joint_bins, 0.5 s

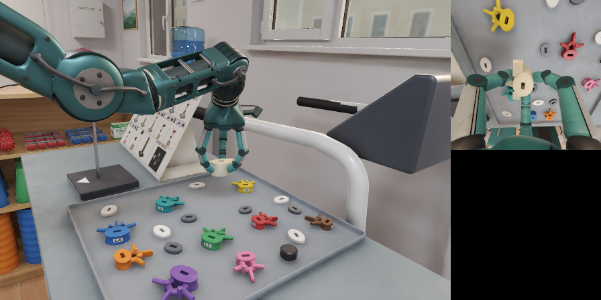R joints -6 50 54 31 -77 130, 662 116 973, 0 0 -100, -56 -83 0, 38, tips 0 -31 152, 18 10 152, -26 15 152. Torso joints 736. Base. Camera 272 -439 1231, 55 77 -31, 82 -57 4

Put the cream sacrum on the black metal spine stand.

128 128 127 128 129 128 39 128 128 128 128 128 128 128 128 128 165 128 128 128
